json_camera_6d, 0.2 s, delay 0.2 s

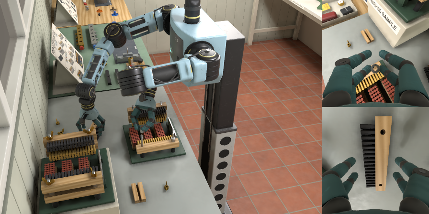R -328 108 1660, 1 81 59, -98 -10 16, 78, tips 19 -47 131, 19 47 131, -19 47 131, -19 -47 131. L -83 87 1464, -19 97 -13, -96 -16 24, 13, tips 19 15 131, 19 -15 131, -19 -15 131, -19 15 131. Base. Camera 1115, -1 -81 -59
{"right": {"position": [-0.328, 0.108, 1.660], "rotation": [-0.190, 0.582, -0.791, -0.982, -0.102, 0.160], "gripper": 0.078, "thumb": [0.019, -0.047, 0.131], "index": [0.019, 0.047, 0.131], "middle": [-0.019, 0.047, 0.131], "ring": [-0.019, -0.047, 0.131]}, "left": {"position": [-0.083, 0.087, 1.464], "rotation": [-0.210, -0.169, -0.963, -0.958, -0.159, 0.237], "gripper": 0.013, "thumb": [0.019, 0.015, 0.131], "index": [0.019, -0.015, 0.131], "middle": [-0.019, -0.015, 0.131], "ring": [-0.019, 0.015, 0.131]}, "base": [0.000, 0.000, 0.000]}

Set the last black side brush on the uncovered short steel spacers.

{"right": {"position": [-0.328, 0.132, 1.676], "rotation": [-0.190, 0.582, -0.791, -0.982, -0.104, 0.159], "gripper": 0.078, "thumb": [0.019, -0.047, 0.131], "index": [0.019, 0.047, 0.131], "middle": [-0.019, 0.048, 0.131], "ring": [-0.019, -0.047, 0.131]}, "left": {"position": [-0.085, 0.105, 1.464], "rotation": [-0.207, -0.170, -0.964, -0.958, -0.163, 0.234], "gripper": 0.013, "thumb": [0.019, 0.015, 0.132], "index": [0.019, -0.015, 0.132], "middle": [-0.019, -0.005, 0.128], "ring": [-0.019, 0.006, 0.127]}, "base": [0.000, 0.000, 0.000]}
